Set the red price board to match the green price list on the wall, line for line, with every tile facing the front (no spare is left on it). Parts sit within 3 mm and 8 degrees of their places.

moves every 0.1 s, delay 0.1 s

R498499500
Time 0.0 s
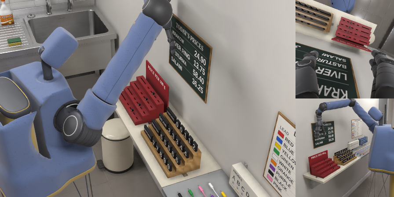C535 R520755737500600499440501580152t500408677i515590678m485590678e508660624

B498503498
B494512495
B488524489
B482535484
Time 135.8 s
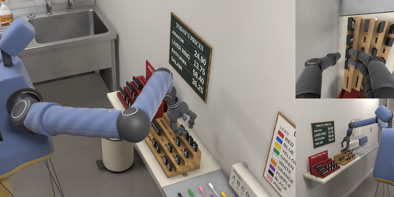C535 R549820637538591515416541464022t500477677i515521678m485522678e488720522

R498514500
R499511500
R498506501
hold
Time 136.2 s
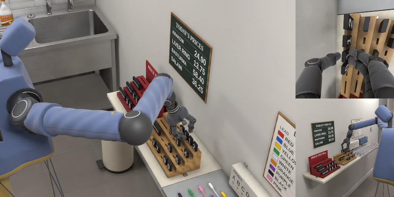C535 R549826637539591515416542464022t500477677i515521678m485522678e489723522

hold
hold
R499498500
hold
R499498500
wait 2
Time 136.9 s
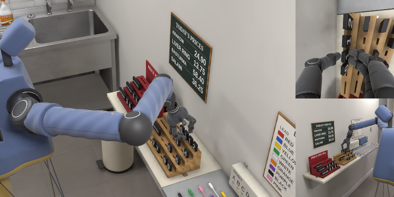C535 R549825637539591516416542464022t500477677i515521678m485522678e489723521

Rt500505500i500496500m500496500
R499498500t500506500i500495500m500495500
Rt500506500m500495500
Rt500506500i500495500m500495500
Rt500503499i500498499m500498499
Rt500508497i500494498m500494498
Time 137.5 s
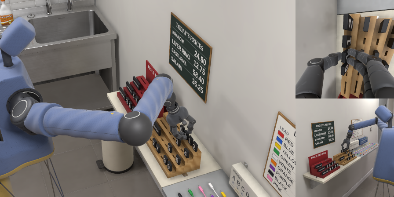C535 R549825637539591516416542464012t500483677i515517679m485517679e489723521

Rt500513494i500490496m500490496
Rt500514493i500488495m500489495
R498497501t500514494i500487495m500487495
R498492501e498498497
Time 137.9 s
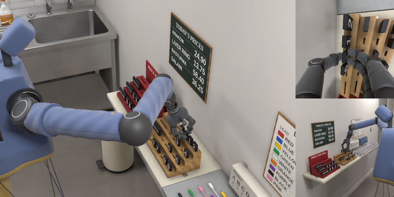C535 R549825637538591515416541464009t500485676i515517678m485517678e489723521

R498485501e496495496
R498477501t500512495e495493496
R497471502e495492497
R493463509e496486502
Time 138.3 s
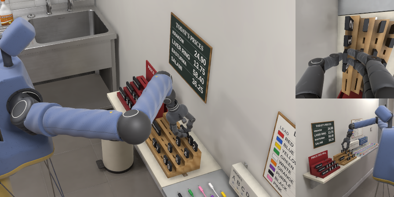C535 R549819637539591516416542464007t500486676i515516678m485516677e487719521

R487460517500500500500e498480510
R480468532e504477523
R476482543499500501500e510478534
R474494549499500502500e514482544
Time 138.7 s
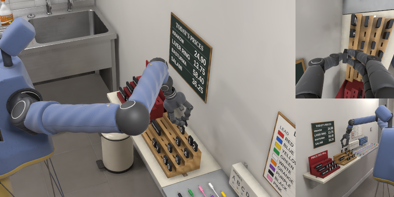C535 R543805646539591516417542464007t500486676i515516678m485516677e488709531

R474499550499500503500e515485547
R474502549498500504500e514486549
R474502548498500505500e512488550
R474500549498500505500e511491550
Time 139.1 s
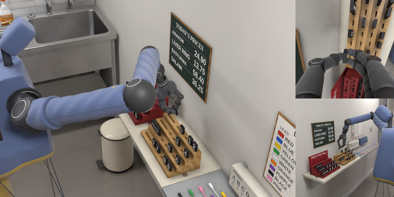C535 R532806667535593513415537464007t500486676i515516678m485516677e494701553

R474500549498499506500e510492551
R474502549498499506500e509494552
R475502549498500506500e507496551
R475502549498500506500e505498552
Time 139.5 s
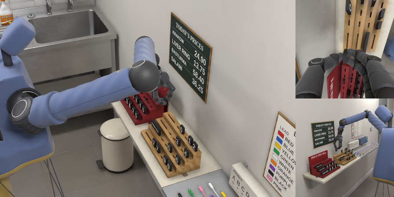C535 R522807687527596510412529462007t500486676i515516678m485516677e497697576

R474501549498500506500e503499552
R474501549498500506500e502501552
R474502549498500506500e501503552
R475501549498500505500e497501552
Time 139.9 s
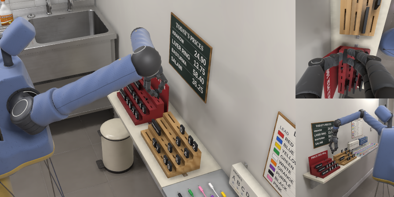C535 R511809708518598507410519462007t500486676i515516678m485516677e497696599

R475501549498500505500e488491553
R474502549499500505500e486491553
R474502549499499504500e489499551
R475506548499499503500e493509549
